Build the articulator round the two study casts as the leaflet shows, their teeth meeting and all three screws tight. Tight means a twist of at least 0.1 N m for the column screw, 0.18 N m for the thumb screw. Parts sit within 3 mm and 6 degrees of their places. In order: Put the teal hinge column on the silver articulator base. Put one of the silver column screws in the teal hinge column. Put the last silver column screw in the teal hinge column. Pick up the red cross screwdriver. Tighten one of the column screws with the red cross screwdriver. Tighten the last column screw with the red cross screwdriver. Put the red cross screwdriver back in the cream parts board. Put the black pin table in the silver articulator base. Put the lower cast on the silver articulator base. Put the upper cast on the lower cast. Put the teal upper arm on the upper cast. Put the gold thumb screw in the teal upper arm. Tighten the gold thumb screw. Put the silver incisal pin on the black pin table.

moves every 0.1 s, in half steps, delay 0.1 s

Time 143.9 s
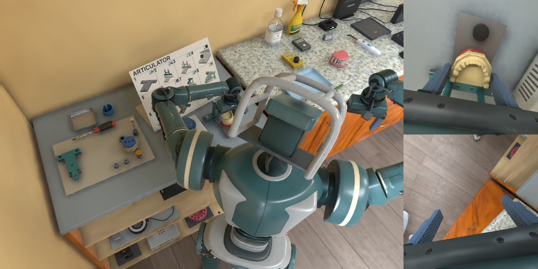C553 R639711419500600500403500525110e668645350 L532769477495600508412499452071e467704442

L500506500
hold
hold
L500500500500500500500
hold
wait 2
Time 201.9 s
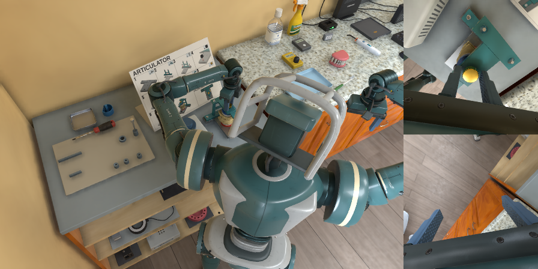C553 R639711419500600500403500525110e668645350 L532748475500600500551500586035e465698442

hold
hold
hold
hold
L501498502500526500500
L502498501500572500500
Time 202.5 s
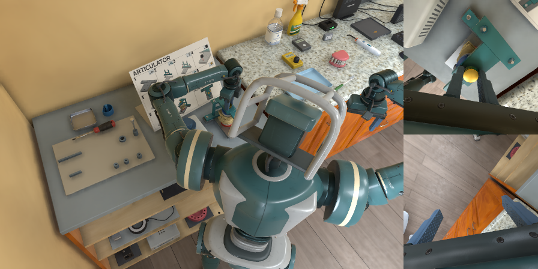C553 R639711419500600500403500525110e668645350 L532748475500600500552500586026e465697442

L503498503500606500500
L504498505500616500500
L504498505502618499500
L506498505502620499500
L506498505501620498500
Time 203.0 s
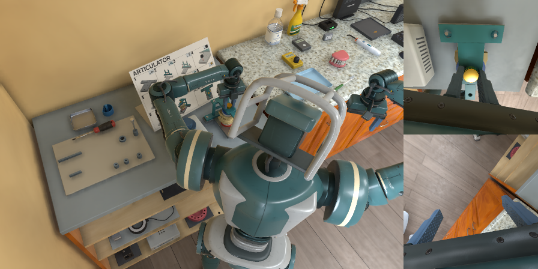C553 R639711419500600500403500525110e668645350 L532748476500600500600501508026e466697443

L507498502501620498500
L507498502501620498500
L507498502501620498500
L508498500501620498500
L508498500501620498500
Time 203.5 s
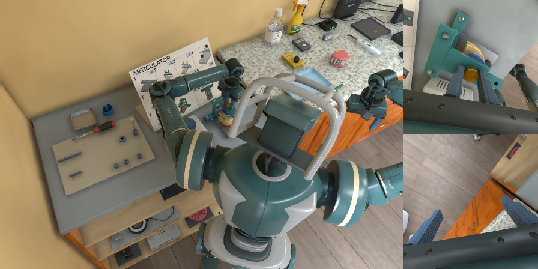C553 R639711419500600500403500525110e668645350 L533748476500600499554500416026e466696443

L508498498501620498500
L509498495499618498500
L509498495499620498500
L508498493499620498500e496490499
L506498492499620498500
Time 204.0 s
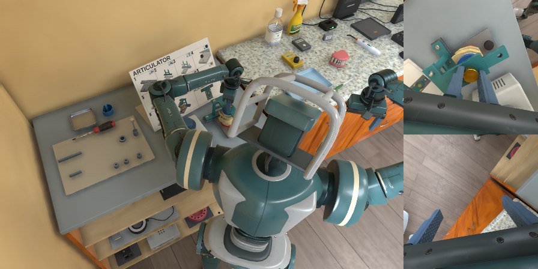C553 R639711419500600500403500525110e668646350 L533748475500600500452500412026e465695443

L506498492499620498500
L506498492498606499500
L506498492498576499500
L506498492498554499500
L506496492499546498500
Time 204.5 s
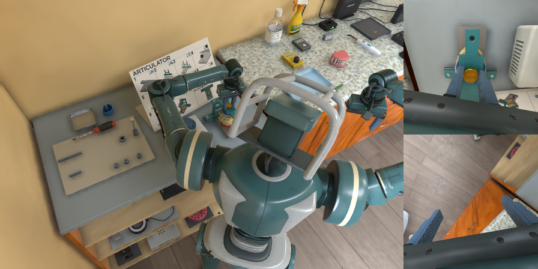C553 R639711419500600500403500525110e668646350 L533748475500600500402500480026e465695442

L507496494499536498500
hold
hold
L504496493498502501500
hold
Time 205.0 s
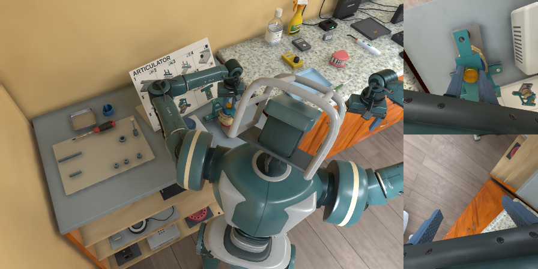C553 R639711419500600500403500525110e668646350 L533748475500600500400500499026e465695442

hold
L505498494499516498500
L505498494499528498500
L505498494498522499500
hold
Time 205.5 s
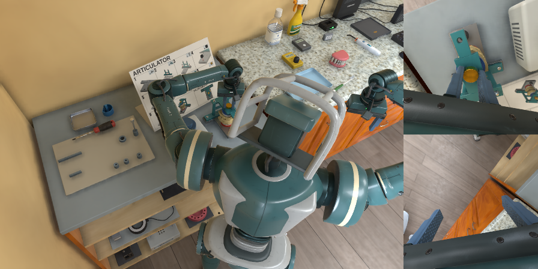C553 R639711419500600500403500525110e668646350 L533748475500600500401500510026e465695442

hold
L500500500500500500500
hold
hold
hold
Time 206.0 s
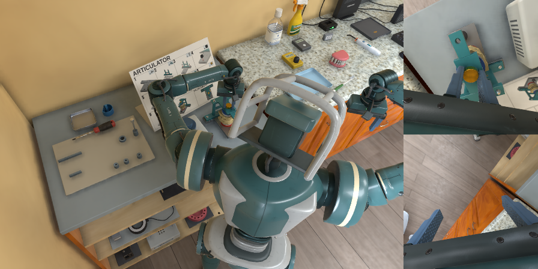C553 R640711419500600500403500525110e668646350 L533748475500600499401500511026e465695442

L502500499500500500514
hold
hold
hold
L499498498
L501484498500502500500
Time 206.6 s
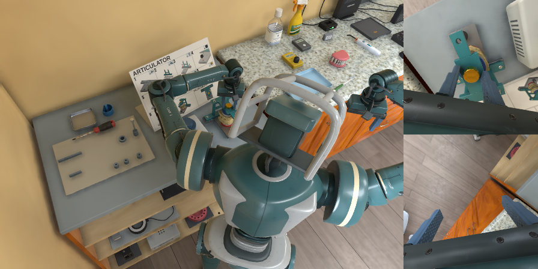C553 R639711419500600500403500525110e668646350 L533748475500600499401500511040e465695442

L503468495
L483452492500494500500
L454446492500482500500
L418458490500472500500
L390478488500468500500
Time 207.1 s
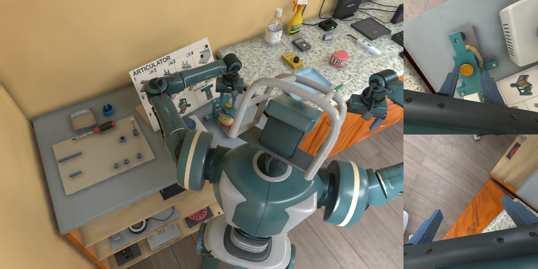C553 R640711419500600500403500525110e668646350 L527738473500600500400500504040e457690439

L375496486498466501500
L373504485498464501500
L375504484498462501500
L375500484500460500500
L373496485500460500500
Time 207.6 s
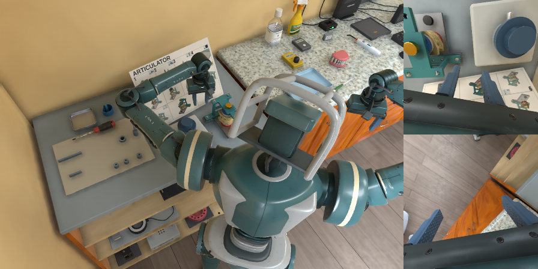C553 R640711419500600500403500525110e668646350 L495737469500600499404500472040e434691420

L372496483500462500500
L372500483498462501500
L375502484498462501500
L374504489499462502500
L373504487501462502500
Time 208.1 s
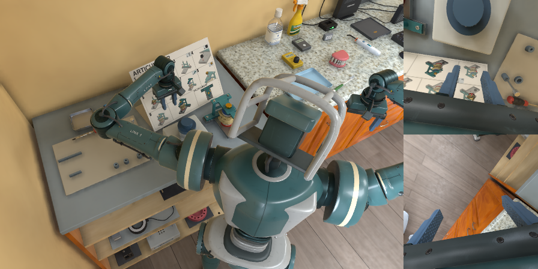C553 R639711419500600500403500525110e668646350 L462737464501600499420500440040e422690399

L373506487500464500500
L374506489500466500500
L391518490501470502500
L417534493501472502500
L453542497501482502500
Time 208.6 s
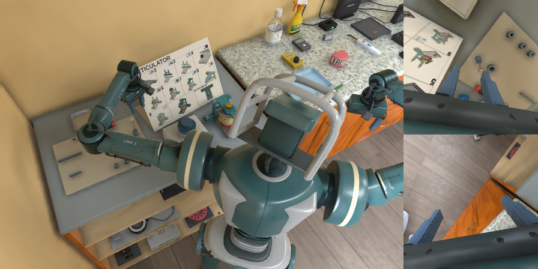C553 R639711419500600500403500525110e668646350 L431740461501600500442500419040e418689386

L481540499500492500500
L496526501
hold
hold
L502500499
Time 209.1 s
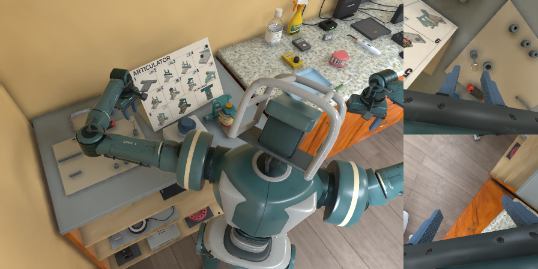C553 R639711419500600500403500525110e668646350 L427747461501600500447500415040e418689386

L502500499500500500489
Re500500500 L500510492e498508494
L497524484
L498530486
L498532492
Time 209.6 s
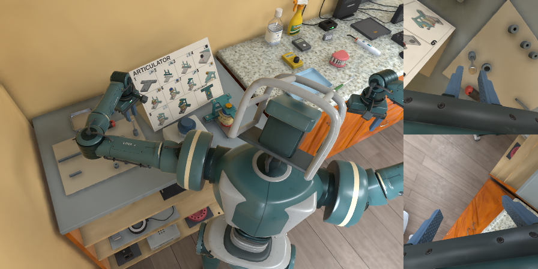C553 R639711419500600500403500525110e668646350 L427750458501600500447500415029e417690384

L499522498
hold
hold
hold
L500500500500500500471
hold
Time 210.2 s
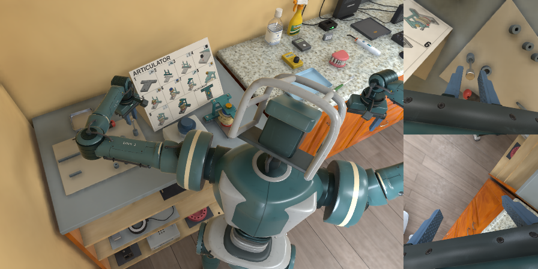C553 R639711419500600500403500525110e668646350 L427753458501600500447500415029e417690384

hold
hold
hold
hold
L500492500
L502474499
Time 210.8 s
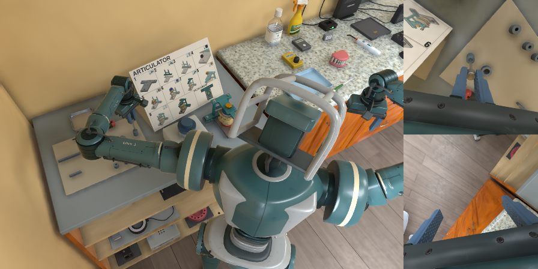C553 R639711419500600500403500525110e668646350 L427753458501600499447500415015e417690384

L504448499
L508416500
L529402506500502500500
L570414519498510501500
L608438529498516501500
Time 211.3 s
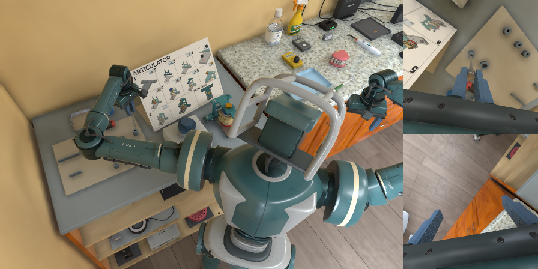C553 R639711419500600500403500525110e668646350 L431735459501600500446501416015e418689387

L630460533498518501500
L636474531500518500500
L637480527500518500500
L635482521499518498500e542494581
L638486516499518498500e551490581
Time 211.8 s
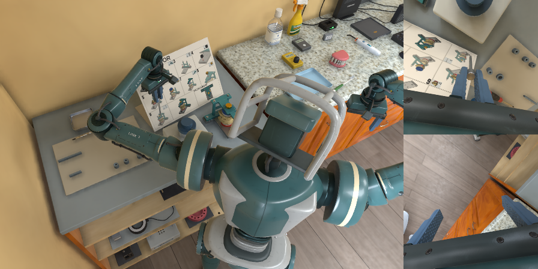C553 R639711419500600500403500525110e668645350 L465726467500600499433499426015e426689409

L640488509502518499500e556490580
L640488501500518500500e565490579
L637484492500518500500e572492577
L637484483499518498500e577492571
L638486479499518498500e582490566
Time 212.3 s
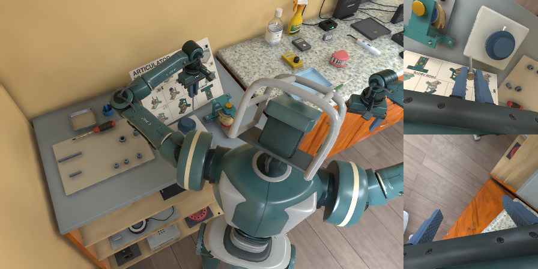C553 R640711419500600500403500525110e668646350 L501722468500600499422499438015e443687429

L639484477499518498500e590470559
L635484478499516498500e594464552
L619490478500514500500e591474542
L594500481502512499500
L559514489501510498500
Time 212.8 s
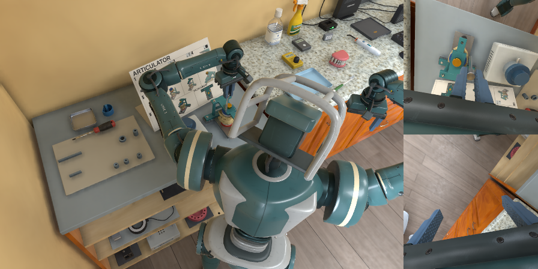C553 R640711419500600500403500525110e668646350 L535719463500600498413499450015e466681442

L530518496499506498500
L510512499
hold
hold
hold
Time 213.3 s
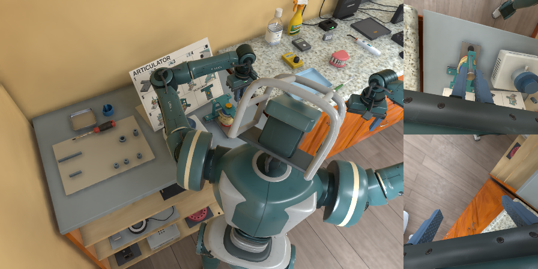C553 R639711419500600500403500525110e668646350 L541722462500600499412500453015e469682444

L496504499
L494508500
L494510500
L496510499
L498512499
